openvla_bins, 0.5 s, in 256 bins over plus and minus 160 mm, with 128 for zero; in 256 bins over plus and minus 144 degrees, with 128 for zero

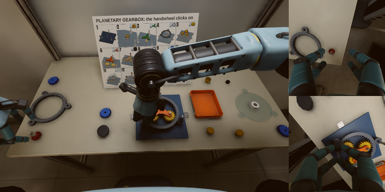R 9 69 481, 0 56 83, 47 -73 50, 12, tips 18 -12 131, 19 17 131, -19 7 128, -19 -6 128. L -371 97 423, 0 56 83, 19 81 -55, 57, tips 18 36 131, 19 -37 131, -19 -36 131, -19 36 131. Base. Head -1 56. Camera 539, 0 -56 -83

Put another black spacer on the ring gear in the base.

128 134 133 128 128 128 1 128 128 128 128 128 128 128 128 128 128 128 128 128 128 128 128 128 128 129 128 128 128 128 128 128 128 128 128 128 128 128 128 128 128 128 128
